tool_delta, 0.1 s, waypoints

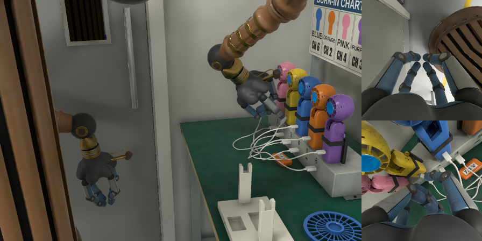R 307 466 1179, 69 72 13, -70 70 -13, 0, tips 0 35 114, 22 0 179, -1 -8 139, -22 1 178. L -276 716 1075, 13 99 9, 82 -6 -57, 16, tips 0 18 179, 18 0 178, 0 -18 179, -17 0 178. Base. Camera 1386, -1 38 93, 100 4 0

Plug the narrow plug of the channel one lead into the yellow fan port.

R509503498498490490501t500499507i500500500m500495492r501500500 L500501500500500500499t500500500i500500500m500500500r500500500 B500500500
